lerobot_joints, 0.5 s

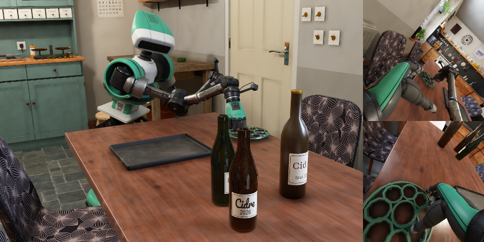R joints 82 -20 36 70 119 86 -142, 718 -319 772, 4 13 -99, 41 -90 -10, 69, tips 15 -12 123, 15 100 125, 6 43 74, -10 40 66, -21 39 59. L joints 34 28 -6 126 74 -52 58, 541 50 916, -3 -99 -13, -100 4 -3, 96, tips 15 12 123, 21 -106 124, 4 -106 125, -13 -107 122, -28 -104 102. Torso joints 85. Camera 1049 -1852 1238, -35 90 -25, 93 36 -3
{"right_j1.pos": 81.6, "right_j2.pos": -20.0, "right_j3.pos": 36.3, "right_j4.pos": 70.2, "right_j5.pos": 118.9, "right_j6.pos": 86.4, "right_j7.pos": -142.0, "right_grip.pos": 72, "right_thumb_x.pos": 15.1, "right_thumb_y.pos": -12.0, "right_thumb_z.pos": 122.8, "right_index_x.pos": 15.1, "right_index_y.pos": 100.5, "right_index_z.pos": 125.0, "right_middle_x.pos": 5.9, "right_middle_y.pos": 43.4, "right_middle_z.pos": 74.1, "right_ring_x.pos": -10.1, "right_ring_y.pos": 40.0, "right_ring_z.pos": 65.7, "right_little_x.pos": -21.5, "right_little_y.pos": 39.1, "right_little_z.pos": 59.3, "left_j1.pos": 34.2, "left_j2.pos": 27.8, "left_j3.pos": -6.3, "left_j4.pos": 125.7, "left_j5.pos": 74.3, "left_j6.pos": -51.6, "left_j7.pos": 57.6, "left_grip.pos": 100, "left_thumb_x.pos": 15.1, "left_thumb_y.pos": 12.0, "left_thumb_z.pos": 123.1, "left_index_x.pos": 21.1, "left_index_y.pos": -105.6, "left_index_z.pos": 124.2, "left_middle_x.pos": 4.0, "left_middle_y.pos": -106.2, "left_middle_z.pos": 125.3, "left_ring_x.pos": -12.6, "left_ring_y.pos": -106.9, "left_ring_z.pos": 121.5, "left_little_x.pos": -28.1, "left_little_y.pos": -104.4, "left_little_z.pos": 102.2, "t1.pos": 84.8}

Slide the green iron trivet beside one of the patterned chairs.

{"right_j1.pos": 81.1, "right_j2.pos": -20.3, "right_j3.pos": 36.0, "right_j4.pos": 70.3, "right_j5.pos": 118.7, "right_j6.pos": 85.9, "right_j7.pos": -141.8, "right_grip.pos": 57, "right_thumb_x.pos": 15.5, "right_thumb_y.pos": -2.6, "right_thumb_z.pos": 125.9, "right_index_x.pos": 16.1, "right_index_y.pos": 91.1, "right_index_z.pos": 126.9, "right_middle_x.pos": 5.9, "right_middle_y.pos": 43.5, "right_middle_z.pos": 73.9, "right_ring_x.pos": -10.1, "right_ring_y.pos": 40.1, "right_ring_z.pos": 65.8, "right_little_x.pos": -21.4, "right_little_y.pos": 39.4, "right_little_z.pos": 59.3, "left_j1.pos": 34.3, "left_j2.pos": 27.8, "left_j3.pos": -6.3, "left_j4.pos": 125.6, "left_j5.pos": 74.4, "left_j6.pos": -51.6, "left_j7.pos": 57.6, "left_grip.pos": 100, "left_thumb_x.pos": 15.0, "left_thumb_y.pos": 11.9, "left_thumb_z.pos": 123.1, "left_index_x.pos": 21.1, "left_index_y.pos": -105.6, "left_index_z.pos": 124.2, "left_middle_x.pos": 4.0, "left_middle_y.pos": -106.2, "left_middle_z.pos": 125.3, "left_ring_x.pos": -12.6, "left_ring_y.pos": -106.9, "left_ring_z.pos": 121.5, "left_little_x.pos": -28.1, "left_little_y.pos": -104.4, "left_little_z.pos": 102.2, "t1.pos": 84.6}
